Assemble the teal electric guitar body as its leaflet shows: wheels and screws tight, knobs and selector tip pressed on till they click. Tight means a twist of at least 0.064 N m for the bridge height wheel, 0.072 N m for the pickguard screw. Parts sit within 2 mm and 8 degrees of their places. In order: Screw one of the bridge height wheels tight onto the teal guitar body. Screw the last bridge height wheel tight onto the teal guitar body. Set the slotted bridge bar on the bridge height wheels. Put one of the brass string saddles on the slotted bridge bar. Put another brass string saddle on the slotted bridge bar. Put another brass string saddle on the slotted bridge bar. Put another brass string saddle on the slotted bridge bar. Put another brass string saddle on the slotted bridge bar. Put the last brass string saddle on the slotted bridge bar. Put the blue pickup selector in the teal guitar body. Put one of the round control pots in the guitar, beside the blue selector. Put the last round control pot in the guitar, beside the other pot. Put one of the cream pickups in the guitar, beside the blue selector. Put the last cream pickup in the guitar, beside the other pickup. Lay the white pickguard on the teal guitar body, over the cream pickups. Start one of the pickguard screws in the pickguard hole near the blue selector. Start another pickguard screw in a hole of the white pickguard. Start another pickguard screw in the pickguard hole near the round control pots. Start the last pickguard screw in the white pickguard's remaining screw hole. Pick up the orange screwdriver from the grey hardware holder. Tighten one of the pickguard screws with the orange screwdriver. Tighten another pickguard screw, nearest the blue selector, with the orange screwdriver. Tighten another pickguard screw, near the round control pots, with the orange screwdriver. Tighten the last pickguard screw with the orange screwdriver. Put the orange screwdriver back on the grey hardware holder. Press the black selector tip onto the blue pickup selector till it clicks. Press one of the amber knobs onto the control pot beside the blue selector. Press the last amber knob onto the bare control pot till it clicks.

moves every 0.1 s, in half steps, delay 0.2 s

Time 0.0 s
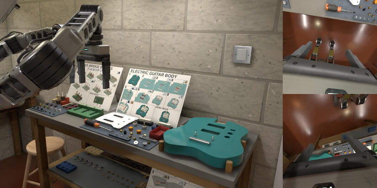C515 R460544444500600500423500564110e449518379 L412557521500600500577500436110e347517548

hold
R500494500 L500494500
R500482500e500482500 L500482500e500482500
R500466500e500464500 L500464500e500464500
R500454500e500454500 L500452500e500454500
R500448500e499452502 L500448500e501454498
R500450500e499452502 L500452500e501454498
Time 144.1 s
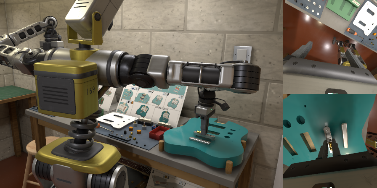C515 R568607494500600500443500418026e574532424 L387547559500600500594500465110e334524522

R485466504500482500500
R463474514500456500500
R443490524500430500500
R435498527498418499500
R434500529500416500500
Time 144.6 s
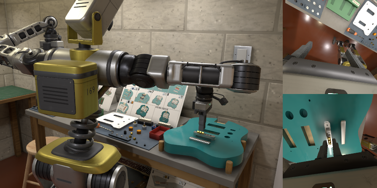C515 R564602495500600501458501409017e574532425 L387547559500600500594500465110e334524522

R432500528499416502500e507534547
R431500526500416500504e504532554
R432500528500416500500e502534558
R432502528500416500500e498538563
R432500528500418500497e494536566
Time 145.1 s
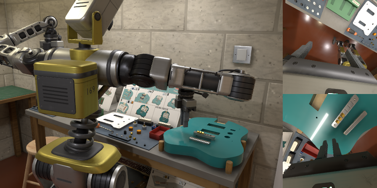C515 R546602503500600500535500406018e576542437 L387547559500600500594500465110e334524522

R433500527500418500500e491532568
R433500527500416500500e487528571
R432500528500416500500
R432500528499416502500
R433500527499416502500
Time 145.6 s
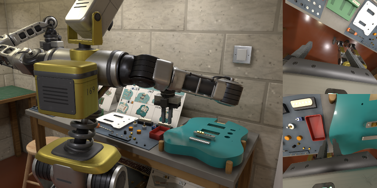C515 R527602511501600500592500460018e574551456 L387547559500600500594500465110e334524522

R433500527500416500500
R432500528500416500504
R432500528500418500500
R433500527501416503497
R435500527501416503500
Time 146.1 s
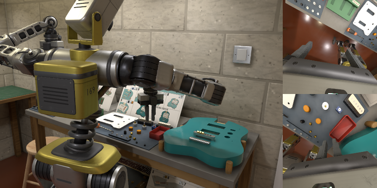C515 R509602518500600500592500538022e566557477 L387547559500600500594500465110e334524522

R436504526500418500500
R444516523500428500500
R457530518500444500500
R475546511502468501500
R489554504
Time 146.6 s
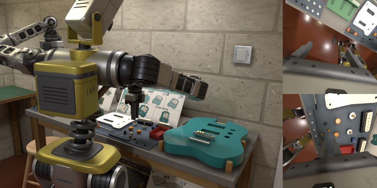C515 R491603525500600499540500592019e555558493 L387547559500600500594500465110e334524522

R497536501
hold
hold
hold
R500500500
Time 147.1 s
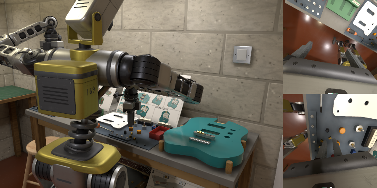C515 R488613527500600500527500596019e552562494 L387547559500600500594500465110e334524522

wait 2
R498524499
R498546499500498500500
R498550499
R499538502
R500522500
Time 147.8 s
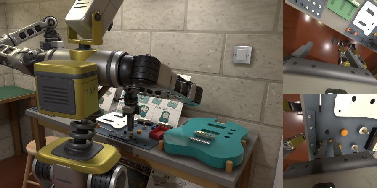C515 R488619527500600500526500596019e552564493 L387547559500600500594500465110e334524522

hold
hold
R502500501500500500481
hold
R500500500
hold
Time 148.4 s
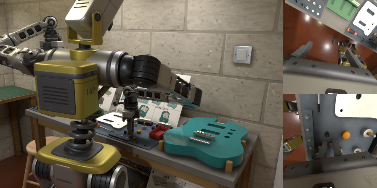C515 R488623527500600500526500597019e551566493 L387547559500600500594500465110e334524522

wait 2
R500468500
R500434500
R504414500
R511410496498504499500
R527430488498530499500
